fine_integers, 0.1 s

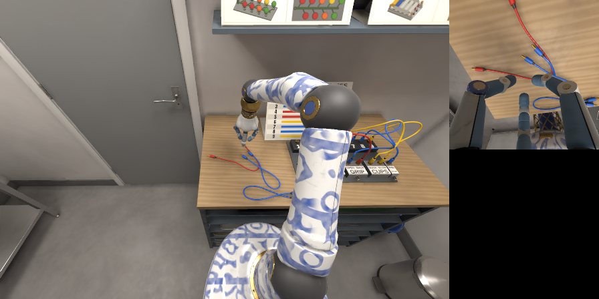R 572 62 142, 2 3 -100, -67 -74 -3, 30, tips 0 -23 147, 20 11 147, -20 12 146. Base. Head 0 50. Camera 17 152 736, 64 0 -77, 0 -100 0
57217,6196,14190,-28992,11241,-191,3036,0,-2325,14655,1986,1131,14658,-2028,1173,14646,0,0,0,2,8727

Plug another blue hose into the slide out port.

55932,5499,9063,-28586,12248,-206,3027,0,-2327,14652,1949,1181,14652,-2038,1171,14641,4,-12,-2,0,8728
